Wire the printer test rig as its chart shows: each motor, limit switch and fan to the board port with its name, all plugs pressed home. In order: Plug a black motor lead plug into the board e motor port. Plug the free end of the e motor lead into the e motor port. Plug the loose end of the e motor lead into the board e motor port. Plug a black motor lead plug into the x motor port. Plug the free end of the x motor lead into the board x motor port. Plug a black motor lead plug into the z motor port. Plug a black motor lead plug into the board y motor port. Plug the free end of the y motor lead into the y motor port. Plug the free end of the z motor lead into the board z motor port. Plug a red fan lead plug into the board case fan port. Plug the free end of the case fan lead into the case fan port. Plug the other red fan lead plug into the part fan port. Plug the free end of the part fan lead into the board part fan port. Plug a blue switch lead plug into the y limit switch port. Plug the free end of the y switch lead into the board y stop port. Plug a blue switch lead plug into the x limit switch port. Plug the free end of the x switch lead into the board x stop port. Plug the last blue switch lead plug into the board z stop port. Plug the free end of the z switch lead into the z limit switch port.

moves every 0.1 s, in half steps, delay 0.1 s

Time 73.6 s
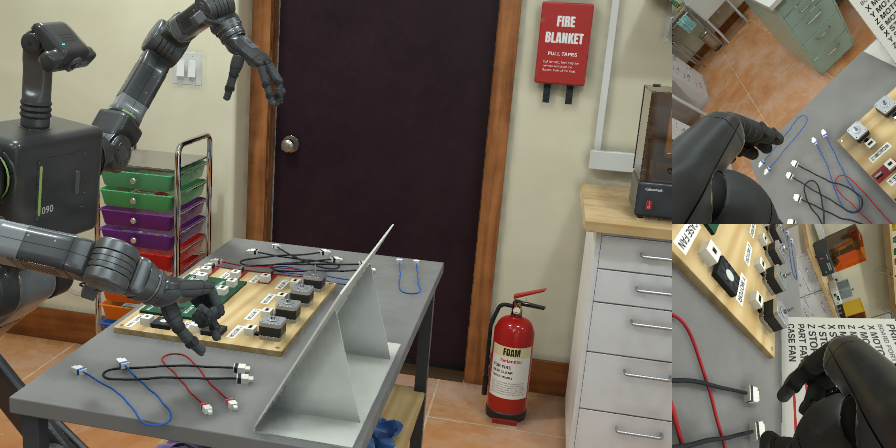C514 R455639597554584496540478589016t515525624i515569625m507543574r490541566l479539560e348596598 L453556752500600500408500539096t515512623i521394624m504394625r487393622l472396602e391534825

R523518498462460464500
R514524500465466470500
R506524500473476478500
R503518500485486487500
R500510500
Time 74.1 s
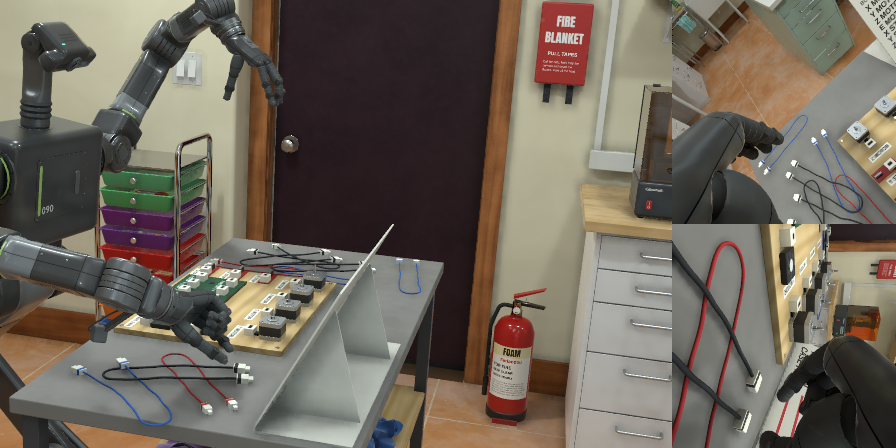C514 R461644596575566495508499600016t515525624i515569625m507543574r490541566l479539560e354602601 L453556752500600500408500539096t515512623i521394624m504394625r487393622l472396602e391534825

R499502501499498499500
hold
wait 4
R497494503
hold
hold
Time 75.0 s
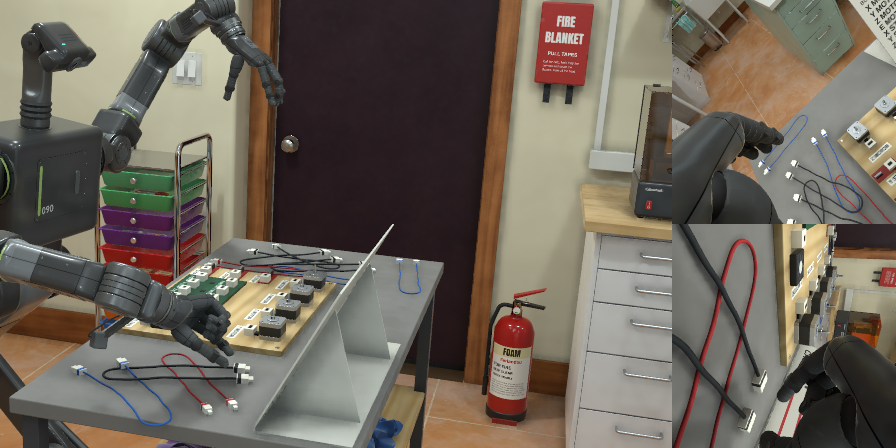C514 R461645596576565495507500600016t515525624i515569625m507543574r490541566l479539560e354603601 L453556752500600500408500539096t515512623i521394624m504394625r487393622l472396602e391534825

hold
R497498500
R490498501 B502499502
R483498503500502500500 B504497505
R476498504500504500500 B507494507
R473500504500504500500 B509492509
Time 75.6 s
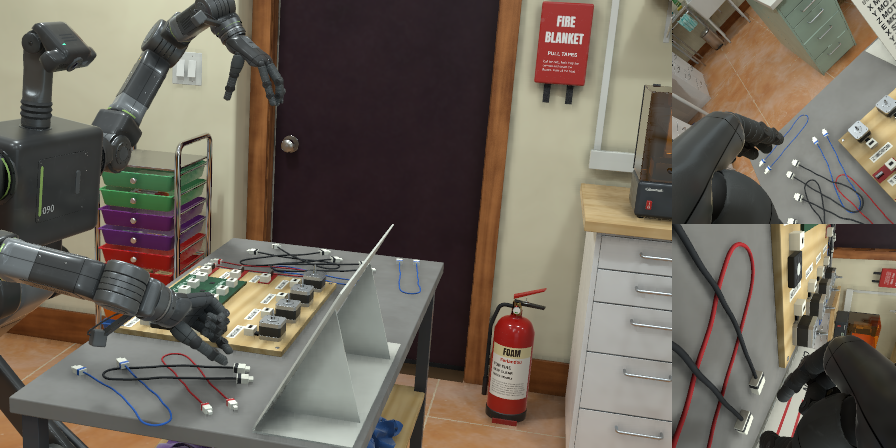C514 R460645597576565495507500600016t515525624i515569625m507543574r490541566l479539560e353603599 L453556752500600500408500538096t515512623i521394624m504394625r487393622l472396602e391534824

R469500502500504500500 B510492510
R472500502 B509493509
R476496504500502500500 B508494507
R486496505500502500500 B504497505
hold
